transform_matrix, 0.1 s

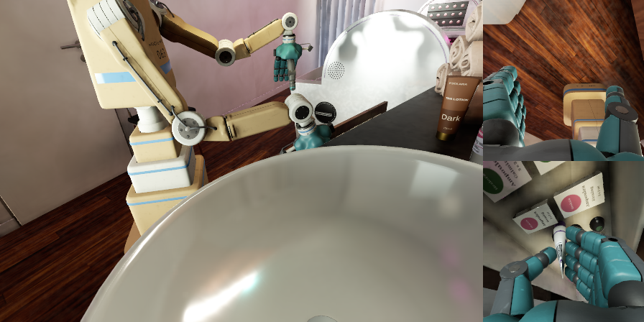R 648 -316 600, 39 9 -92, -11 99 5, 14, tips 0 -26 180, 43 14 184, 14 14 184, -14 14 184, -43 14 184. L 652 242 776, -5 0 -100, 0 -100 0, 156, tips 0 97 180, 43 -93 183, 14 -93 183, -14 -93 183, -43 -93 183. Camera 338 -1090 1125, 2 86 -50, 99 -9 -11
right matrix: -0.913 -0.114 0.392 0.648 -0.085 0.992 0.090 -0.316 -0.400 0.049 -0.915 0.600; gripper: 0.014; thumb: 0.000 -0.026 0.180; index: 0.043 0.014 0.184; middle: 0.014 0.014 0.184; ring: -0.014 0.014 0.184; little: -0.043 0.014 0.184
left matrix: 0.999 0.000 -0.048 0.652 0.000 -1.000 0.001 0.242 -0.048 -0.001 -0.999 0.776; gripper: 0.156; thumb: 0.000 0.097 0.180; index: 0.043 -0.093 0.183; middle: 0.014 -0.093 0.183; ring: -0.014 -0.093 0.183; little: -0.043 -0.093 0.183

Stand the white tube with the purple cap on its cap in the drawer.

right matrix: -0.913 -0.114 0.392 0.647 -0.084 0.992 0.091 -0.315 -0.399 0.050 -0.915 0.599; gripper: 0.029; thumb: 0.000 -0.035 0.180; index: 0.043 0.026 0.184; middle: 0.014 0.025 0.183; ring: -0.014 0.028 0.184; little: -0.043 0.026 0.184
